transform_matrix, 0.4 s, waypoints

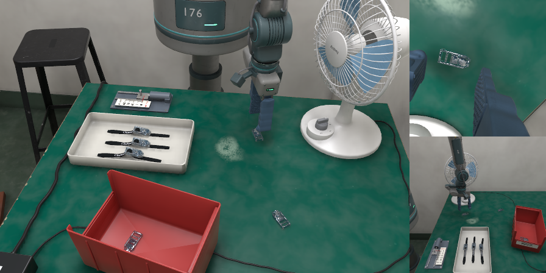R 411 180 812, -11 -3 -99, -95 -31 11, 58. Camera 1236 136 1451, -74 -8 -67, -11 99 0
matrix: 0.309 -0.945 -0.106 0.411 -0.951 -0.307 -0.034 0.180 0.000 0.111 -0.994 0.812; gripper: 0.058

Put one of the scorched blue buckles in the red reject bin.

matrix: 0.307 -0.946 -0.108 0.415 -0.952 -0.306 -0.031 0.178 -0.004 0.112 -0.994 0.763
